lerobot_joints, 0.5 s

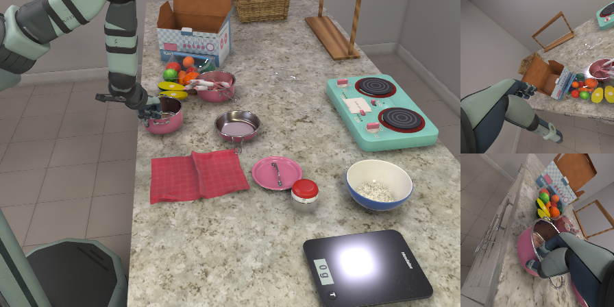R joints 135 42 -28 138 -33 30 -77, 344 -306 38, 0 1 -100, 97 24 1, 0, tips 14 31 104, 18 42 105, 5 40 103, -11 41 103. L joints 157 -12 62 70 67 -40 -8, 473 -75 446, 0 0 -100, -100 0 0, 81, tips 13 10 103, 18 -89 104, 3 -89 105, -11 -90 102. Torso joints 836. Camera -316 -1137 741, 61 49 -63, 61 -79 -3
{"right_j1.pos": 135.4, "right_j2.pos": 42.3, "right_j3.pos": -28.4, "right_j4.pos": 138.1, "right_j5.pos": -32.9, "right_j6.pos": 29.5, "right_j7.pos": -77.1, "right_grip.pos": 0, "right_thumb_x.pos": 13.7, "right_thumb_y.pos": 31.0, "right_thumb_z.pos": 103.7, "right_index_x.pos": 17.8, "right_index_y.pos": 42.0, "right_index_z.pos": 105.4, "right_middle_x.pos": 4.8, "right_middle_y.pos": 40.3, "right_middle_z.pos": 102.9, "right_ring_x.pos": -11.0, "right_ring_y.pos": 40.9, "right_ring_z.pos": 102.7, "left_j1.pos": 157.4, "left_j2.pos": -12.1, "left_j3.pos": 61.8, "left_j4.pos": 69.6, "left_j5.pos": 67.3, "left_j6.pos": -39.6, "left_j7.pos": -7.8, "left_grip.pos": 100, "left_thumb_x.pos": 12.6, "left_thumb_y.pos": 10.3, "left_thumb_z.pos": 103.3, "left_index_x.pos": 17.8, "left_index_y.pos": -89.0, "left_index_z.pos": 104.3, "left_middle_x.pos": 3.4, "left_middle_y.pos": -89.5, "left_middle_z.pos": 105.3, "left_ring_x.pos": -10.6, "left_ring_y.pos": -90.1, "left_ring_z.pos": 102.1, "t1.pos": 836.5}

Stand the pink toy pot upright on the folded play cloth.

{"right_j1.pos": 144.9, "right_j2.pos": 49.7, "right_j3.pos": -41.6, "right_j4.pos": 138.6, "right_j5.pos": -45.3, "right_j6.pos": 23.2, "right_j7.pos": -91.9, "right_grip.pos": 0, "right_thumb_x.pos": 17.6, "right_thumb_y.pos": 64.6, "right_thumb_z.pos": 83.7, "right_index_x.pos": 14.7, "right_index_y.pos": 18.9, "right_index_z.pos": 92.2, "right_middle_x.pos": 4.3, "right_middle_y.pos": 34.3, "right_middle_z.pos": 99.9, "right_ring_x.pos": -9.3, "right_ring_y.pos": 33.9, "right_ring_z.pos": 99.5, "left_j1.pos": 157.4, "left_j2.pos": -11.9, "left_j3.pos": 61.8, "left_j4.pos": 69.7, "left_j5.pos": 67.3, "left_j6.pos": -39.5, "left_j7.pos": -7.8, "left_grip.pos": 100, "left_thumb_x.pos": 12.6, "left_thumb_y.pos": 10.3, "left_thumb_z.pos": 103.3, "left_index_x.pos": 17.8, "left_index_y.pos": -89.0, "left_index_z.pos": 104.3, "left_middle_x.pos": 3.4, "left_middle_y.pos": -89.5, "left_middle_z.pos": 105.3, "left_ring_x.pos": -10.6, "left_ring_y.pos": -90.1, "left_ring_z.pos": 102.1, "t1.pos": 836.5}
